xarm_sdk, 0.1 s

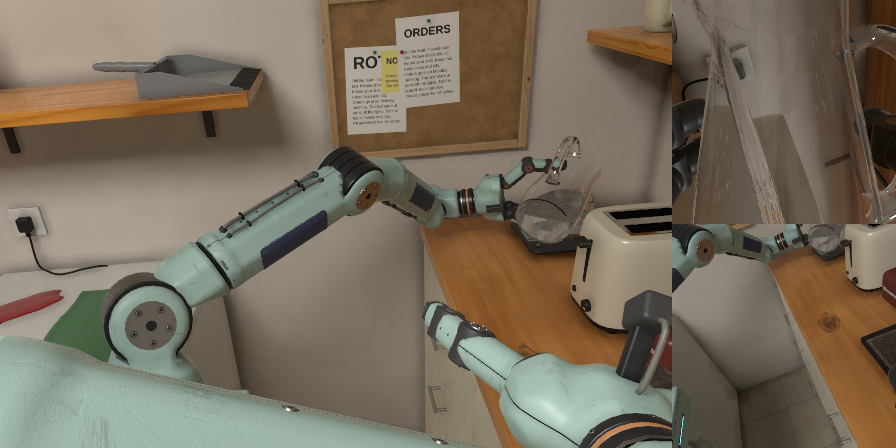R 516 -90 339, 13 92 -37, 91 -26 -33, 152, tips 0 -92 177, 15 90 178, -15 90 178. L 833 627 172, 95 -26 16, -21 -15 97, 99, tips 0 62 176, 15 -59 178, -15 -61 178. Camera 356 -439 642, -1 90 -43, 100 -3 -8
right.set_servo_cartesian([515.5, -90.1, 339.3, -138.3, -60.1, 36.2])
right.set_gripper_position(850)
right.move_thumb(0.0, -91.8, 176.7)
right.move_index(15.2, 90.1, 178.2)
right.move_middle(-15.2, 90.1, 178.2)
left.set_servo_cartesian([832.8, 626.9, 172.5, 80.4, -11.1, 76.4])
left.set_gripper_position(555)
left.move_thumb(0.0, 61.7, 176.1)
left.move_index(15.2, -59.0, 178.0)
left.move_middle(-15.2, -61.4, 177.5)

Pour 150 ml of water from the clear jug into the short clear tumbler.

right.set_servo_cartesian([514.6, -90.9, 339.7, -138.3, -60.2, 36.2])
left.set_servo_cartesian([832.2, 626.1, 175.7, 80.6, -10.5, 76.4])
left.set_gripper_position(474)
left.move_thumb(0.0, 27.6, 172.3)
left.move_index(15.2, -27.1, 174.8)
left.move_middle(-15.2, -28.5, 174.6)
